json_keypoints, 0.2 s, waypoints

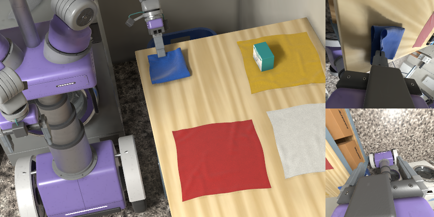R 484 3 1109, 0 0 -100, 0 -100 0, 94. L 26 430 911, 63 3 -78, 78 3 63, 2. Camera 1455 299 2232, -66 5 -75, 18 98 -10
{"right": {"points": [484.4, 3.4, 1229.2, 484.3, 60.4, 1109.2, 484.4, -53.6, 1109.2]}, "left": {"points": [-49.4, 426.7, 1004.4, 35.0, 430.1, 918.4, 17.6, 429.4, 904.3]}}

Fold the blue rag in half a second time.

{"right": {"points": [484.5, 3.4, 1229.1, 484.4, 60.4, 1109.1, 484.5, -53.6, 1109.1]}, "left": {"points": [-51.4, 426.2, 996.6, 31.8, 429.5, 909.6, 16.3, 429.0, 897.1]}}
